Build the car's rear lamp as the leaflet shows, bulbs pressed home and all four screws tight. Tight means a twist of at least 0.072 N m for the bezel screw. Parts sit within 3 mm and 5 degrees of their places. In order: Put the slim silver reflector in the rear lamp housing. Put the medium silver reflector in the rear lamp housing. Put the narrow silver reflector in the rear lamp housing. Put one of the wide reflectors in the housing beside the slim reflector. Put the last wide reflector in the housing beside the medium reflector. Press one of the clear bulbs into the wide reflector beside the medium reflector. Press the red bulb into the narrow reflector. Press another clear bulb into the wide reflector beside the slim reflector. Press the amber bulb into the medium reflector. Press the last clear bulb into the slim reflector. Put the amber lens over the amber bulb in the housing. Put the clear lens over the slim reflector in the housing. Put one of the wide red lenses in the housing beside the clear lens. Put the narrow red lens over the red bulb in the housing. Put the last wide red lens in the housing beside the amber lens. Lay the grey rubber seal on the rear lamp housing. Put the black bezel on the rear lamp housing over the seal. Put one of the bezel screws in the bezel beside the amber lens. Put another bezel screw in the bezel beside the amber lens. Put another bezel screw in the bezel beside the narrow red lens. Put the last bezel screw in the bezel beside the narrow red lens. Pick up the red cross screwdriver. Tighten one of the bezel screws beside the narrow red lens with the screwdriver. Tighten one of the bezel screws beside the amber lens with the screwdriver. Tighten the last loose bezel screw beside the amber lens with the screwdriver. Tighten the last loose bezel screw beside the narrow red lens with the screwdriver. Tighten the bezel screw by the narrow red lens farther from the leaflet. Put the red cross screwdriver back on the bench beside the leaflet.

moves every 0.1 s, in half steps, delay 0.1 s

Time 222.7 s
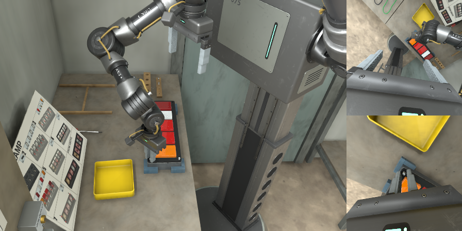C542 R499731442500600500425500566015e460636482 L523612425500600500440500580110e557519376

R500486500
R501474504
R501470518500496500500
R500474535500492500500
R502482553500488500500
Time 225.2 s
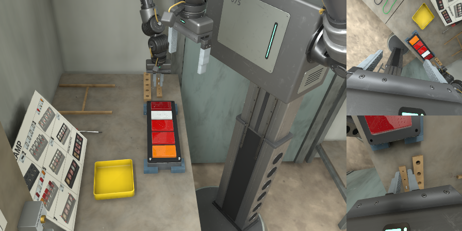C542 R503724554500600500401500486019e480600580 L523612425500600500440500580110e557519376

R502500589500480500500
R500506575500484500500
R499512555500488500500
R500520535500492500500
R503526519500496500503
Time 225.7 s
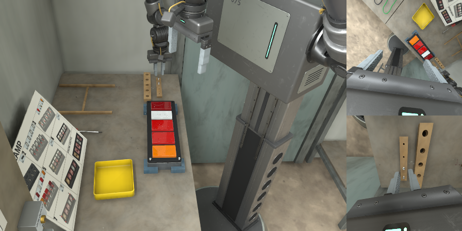C542 R504726577500600499405500469023e482597582 L523612425500600500440500580110e557519376

R503522509
R502514502502500500500
R500506498502500500495
hold
hold
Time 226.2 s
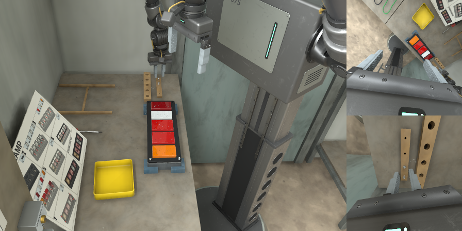C542 R504730579500600500405500468024e482601581 L523612425500600500440500580110e557519376

hold
hold
R500510498
R501522496
R501532496
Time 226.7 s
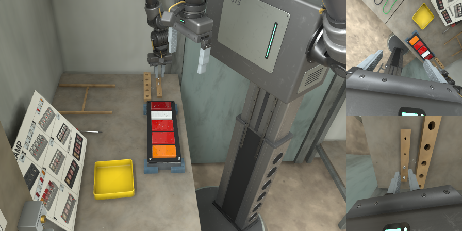C542 R504732579500600500405500468021e481602581 L523612425500600500440500580110e557519376

R501538496
R499534496
R500524498
R500514500
R500508500
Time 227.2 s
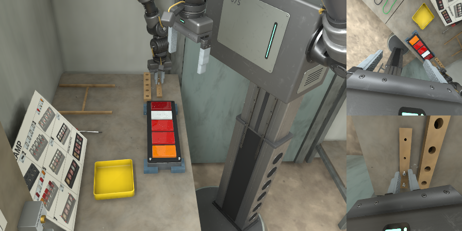C542 R504740578500600500405500468021e481611578 L523612425500600500440500580110e557519376

hold
hold
R500500500500500500479
hold
hold
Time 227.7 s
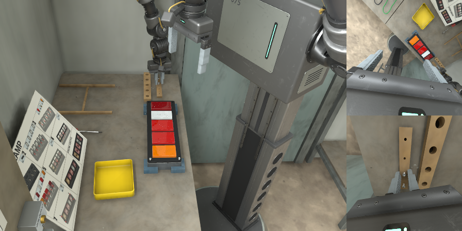C542 R504741578500600500405500468012e481612578 L523612425500600500440500580110e557519376

hold
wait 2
R500488500
R500472500
R500452500
R498438500
